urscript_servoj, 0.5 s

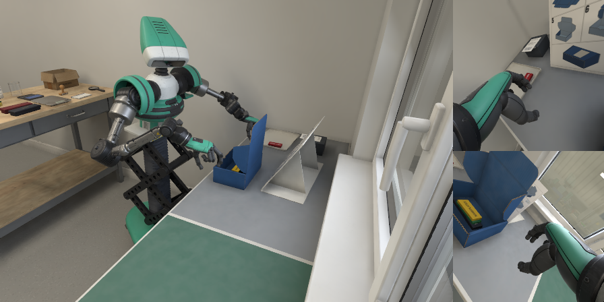R joints 20 50 6 115 67 -70 -10, 526 -295 167, 23 13 -96, 84 47 26, 56, tips 14 12 124, 23 82 125, 7 82 126, -10 40 66, -21 39 60. L joints 59 44 -60 118 19 -115 105, 510 217 102, 19 6 -98, -55 -82 -15, 54, tips 15 -13 124, 24 -81 125, 7 -81 125, -10 -41 66, -21 -39 60. Torso joints 228. Base. Camera 1042 -1139 710, -42 80 -44, 88 48 3
servoj([0.3541, 0.8729, 0.1003, 2.0028, 1.1780, -1.2194, -0.1779]) # right
rq_move(107) # right
set_thumb([0.014, 0.012, 0.124]) # right
set_index([0.023, 0.082, 0.125]) # right
set_middle([0.007, 0.082, 0.126]) # right
set_ring([-0.010, 0.040, 0.066]) # right
set_little([-0.021, 0.039, 0.060]) # right
servoj([1.0376, 0.7725, -1.0468, 2.0587, 0.3303, -1.9993, 1.8403]) # left
rq_move(113) # left
set_thumb([0.015, -0.013, 0.124]) # left
set_index([0.024, -0.081, 0.125]) # left
set_middle([0.007, -0.081, 0.125]) # left
set_ring([-0.010, -0.041, 0.066]) # left
set_little([-0.021, -0.039, 0.060]) # left
set_torso([0.228])
set_base([0.000, 0.000, 0.0000])

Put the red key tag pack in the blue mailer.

servoj([0.3553, 0.8732, 0.0998, 2.0022, 1.1782, -1.2198, -0.1779]) # right
set_thumb([0.015, 0.012, 0.124]) # right
set_little([-0.021, 0.039, 0.059]) # right
servoj([1.0308, 0.7407, -0.9350, 1.7439, 0.3645, -2.0038, 1.9281]) # left
set_index([0.023, -0.081, 0.125]) # left
set_little([-0.022, -0.040, 0.059]) # left
set_base([0.000, 0.000, 0.0001])
